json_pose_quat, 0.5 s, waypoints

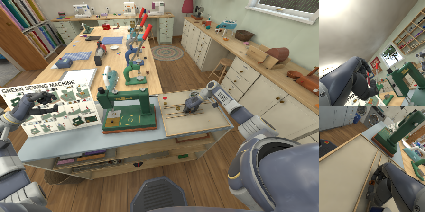R 516 -318 5, 0 0 -100, 5 100 0, 5, tips 18 31 106, 19 59 107, 6 43 73, -10 40 65, -22 39 59. L 515 363 273, 46 -79 -41, -23 34 -91, 12, tips 17 -28 106, 17 -66 108, 6 -43 74, -10 -40 66, -21 -39 59. Base. Head -11 50. Camera 109 -15 625, 63 -13 -77, -20 -98 0
{"right": {"position": [0.516, -0.318, 0.005], "rotation": [0.001, 0.024, 1.000, 0.001], "gripper": 0.005, "thumb": [0.018, 0.031, 0.106], "index": [0.019, 0.059, 0.107], "middle": [0.006, 0.043, 0.073], "ring": [-0.010, 0.040, 0.065], "little": [-0.022, 0.039, 0.059]}, "left": {"position": [0.515, 0.363, 0.273], "rotation": [0.136, -0.229, 0.807, -0.526], "gripper": 0.012, "thumb": [0.017, -0.028, 0.106], "index": [0.017, -0.066, 0.108], "middle": [0.006, -0.043, 0.074], "ring": [-0.010, -0.040, 0.066], "little": [-0.021, -0.039, 0.059]}, "base": [0.000, 0.000, 0.000], "head": [-0.200, 0.869]}

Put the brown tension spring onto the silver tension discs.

{"right": {"position": [0.516, -0.318, 0.019], "gripper": 0.003, "thumb": [0.018, 0.033, 0.105], "index": [0.019, 0.058, 0.106], "middle": [0.006, 0.043, 0.069], "ring": [-0.010, 0.041, 0.061], "little": [-0.021, 0.040, 0.055]}, "left": {"middle": [0.006, -0.044, 0.073]}, "base": [0.000, 0.000, -0.001]}
